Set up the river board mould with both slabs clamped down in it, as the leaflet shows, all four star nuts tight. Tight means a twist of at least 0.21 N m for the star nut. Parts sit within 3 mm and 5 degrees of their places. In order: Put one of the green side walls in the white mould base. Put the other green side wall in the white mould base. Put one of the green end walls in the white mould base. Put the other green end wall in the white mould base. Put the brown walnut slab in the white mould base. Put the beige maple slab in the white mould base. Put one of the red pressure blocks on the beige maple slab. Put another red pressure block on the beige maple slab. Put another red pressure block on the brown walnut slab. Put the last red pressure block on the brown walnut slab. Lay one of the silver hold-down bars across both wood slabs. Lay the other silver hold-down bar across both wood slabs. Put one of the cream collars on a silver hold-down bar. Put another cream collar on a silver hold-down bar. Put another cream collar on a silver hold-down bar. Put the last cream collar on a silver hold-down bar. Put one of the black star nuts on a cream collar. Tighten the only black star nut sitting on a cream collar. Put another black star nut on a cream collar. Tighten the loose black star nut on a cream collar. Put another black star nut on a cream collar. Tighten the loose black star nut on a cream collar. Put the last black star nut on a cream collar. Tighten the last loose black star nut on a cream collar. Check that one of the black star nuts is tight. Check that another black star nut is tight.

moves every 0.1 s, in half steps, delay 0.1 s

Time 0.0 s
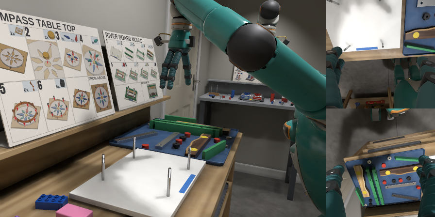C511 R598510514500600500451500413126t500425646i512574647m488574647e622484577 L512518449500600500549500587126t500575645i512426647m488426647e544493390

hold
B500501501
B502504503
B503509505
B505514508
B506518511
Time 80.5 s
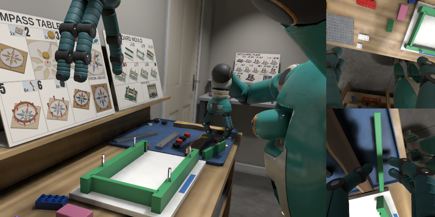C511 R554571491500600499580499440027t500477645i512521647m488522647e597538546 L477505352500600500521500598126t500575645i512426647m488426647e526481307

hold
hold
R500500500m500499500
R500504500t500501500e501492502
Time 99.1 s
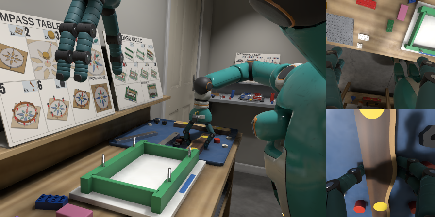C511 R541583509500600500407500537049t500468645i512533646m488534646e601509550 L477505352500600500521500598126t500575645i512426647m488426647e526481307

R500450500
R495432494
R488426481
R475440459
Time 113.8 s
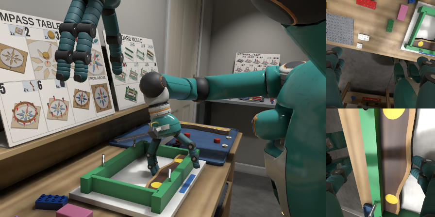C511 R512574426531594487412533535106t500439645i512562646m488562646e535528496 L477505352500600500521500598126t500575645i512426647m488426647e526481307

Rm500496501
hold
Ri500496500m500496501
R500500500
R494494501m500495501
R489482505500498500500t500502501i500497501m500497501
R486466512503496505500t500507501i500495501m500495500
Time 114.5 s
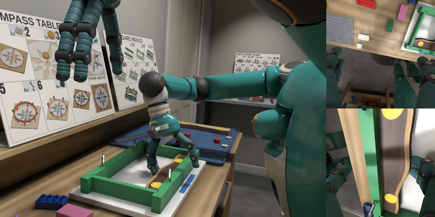C511 R512574427531594487412534534104t500439645i512559646m488559647e535528496 L477505352500600500521500598126t500575645i512426647m488426647e526481307

R484450522506494512500t500508501i500495501m500496500e497454511
R486432530506490517500t500500499i500499499m500501499e500428522
R491428543506484520500t500501499i500497499m500497499
R501446564505478518500t500501499e523434553
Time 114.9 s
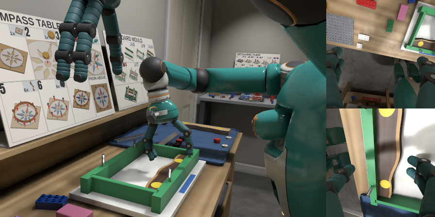C511 R508563431524597492408525531093t500445646i512554647m488555647e534518498 L477505352500600500521500598126t500575645i512426647m488426647e526481307

R515470582504476512500t500504500i500496500m500496500
R525486588502474508500t500504500m500497500e543478575
R529498588501474506500t500507501i500493501m500493501
R530498590502474504500t500499500i500498500m500498500
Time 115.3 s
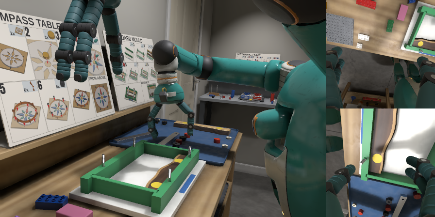C511 R511555448514599498402514514089t500446645i512552646m488552646e541508512 L477505352500600500521500598126t500575645i512426647m488426647e526481307

R530498590502474504500t500502500i500497500m500497500
R530498590501474506500t500498500
R531496592499474507500t500509500i500492500m500492500
R530496590498474505500t500504500i500498500m500498500
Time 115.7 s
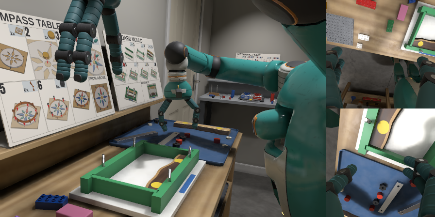C511 R518555468509600501401509494083t500449646i512548647m488548647e554507528 L477505352500600500521500598126t500575645i512426647m488426647e526481307

R530498590500474504500t500509500i500493500m500493500
R529500591500474504500t500498500i500501500m500501500
R529500593500474504500t500500499i500497500m500497500e590478544
R529502591499474503500t500508499i500493499m500493499
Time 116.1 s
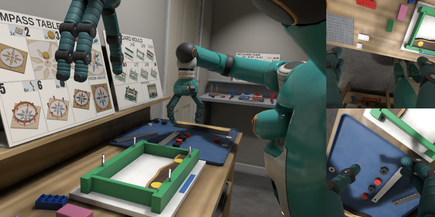C511 R524554488504600501404504474071t500455646i512543647m488543647e573505541 L477505352500600500521500598126t500575645i512426647m488426647e526481307

R528504589497474504500t500499500i500499500m500499500
R528502589497474504500t500501500i500501500
R530506590499474503500t500499500i500503500m500502500
R530506590501476502500i500501500
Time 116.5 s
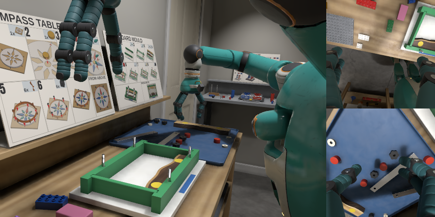C511 R531555509501600500410501455068t500456645i512540646m488541647e593500548 L477505352500600500521500598126t500575645i512426647m488426647e526481307

R532506589500476500500t500501500i500499500m500499500
R529508588500474500500t500506500i500494500m500495500
R529508588500474500500t500502500i500499500m500498500
R532508589500476500500t500510499i500493499m500493499
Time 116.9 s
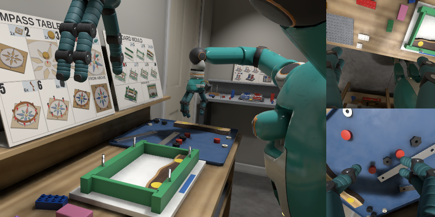C511 R537556529500600500421500439066t500458645i512540646m488541646e609494548 L477505352500600500521500598126t500575645i512426647m488426647e526481307

R534508588501476502500t500501500i500500501m500499500
R534508588502476499500i500500501m500501500
R534510588502476499500t500498501i500501501m500501501
R534510588500474500500
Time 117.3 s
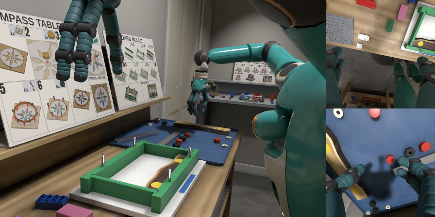C511 R545558548501600500433500426058t500462645i512538647m488537646e618489546 L477505352500600500521500598126t500575645i512426647m488426647e526481307

R537508589500474500500t500502500i500498499m500499500
R536506592500476500500t500501500
R532516589503476501500t500502500m500498500
R524538573503480501500t500501500m500499500
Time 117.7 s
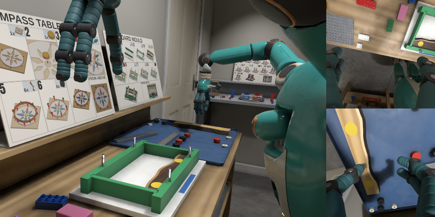C511 R553560569501600499448499414058t500462645i512537647m488537647e621487545 L477505352500600500521500598126t500575645i512426647m488426647e526481307

R516556553502486499500
R507560526
R501552506500498500500
R499532498
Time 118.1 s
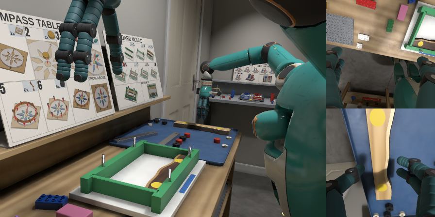C511 R556571581501600499458500409056t500463646i512536646m488536647e619491547 L477505352500600500521500598126t500575645i512426647m488426647e526481307

R499518498
R500508500
R500502500
hold
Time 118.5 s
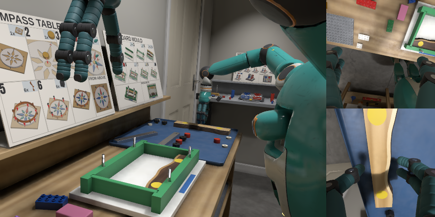C511 R556576580500600499458500409056t500463646i512536646m488536647e618492547 L477505352500600500521500598126t500575645i512426647m488426647e526481307

hold
R500502500
R500508500t500501500i500499500m500499500
R502514499
R502518499
